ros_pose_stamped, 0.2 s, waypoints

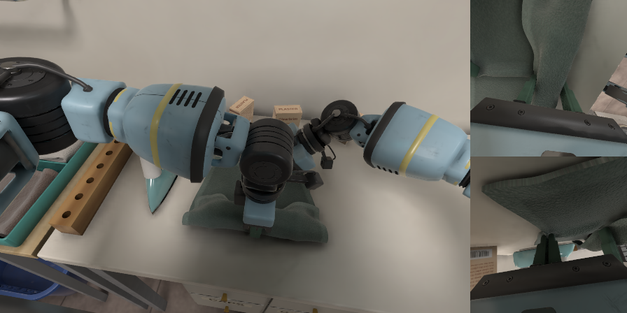R 557 2 842, -18 74 -65, -97 -24 -1, 2. L 416 0 844, 0 0 -100, -100 0 0, 45. Base. Head 9 49. Camera 199 12 1282, 65 10 -75, 15 -99 0
right_pose: {position: {x: 0.5568, y: 0.0019, z: 0.8417}, orientation: {x: -0.717, y: 0.558, z: 0.327, w: 0.260}}
right_gripper: {position: 0.0025}
left_pose: {position: {x: 0.4160, y: -0.0001, z: 0.8438}, orientation: {x: -0.707, y: 0.708, z: -0.001, w: 0.002}}
left_gripper: {position: 0.0448}
base: {forward: 0.0000, left: 0.0000, turn_left: 0.000}
head: {pan: 0.152, tilt: 0.849}

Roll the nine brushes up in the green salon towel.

right_pose: {position: {x: 0.5567, y: 0.0020, z: 0.8352}, orientation: {x: -0.719, y: 0.559, z: 0.324, w: 0.256}}
right_gripper: {position: 0.0036}
left_pose: {position: {x: 0.4188, y: -0.0006, z: 0.8427}, orientation: {x: -0.707, y: 0.708, z: 0.001, w: -0.002}}
left_gripper: {position: 0.0409}
base: {forward: 0.0000, left: 0.0001, turn_left: 0.000}
head: {pan: 0.154, tilt: 0.849}
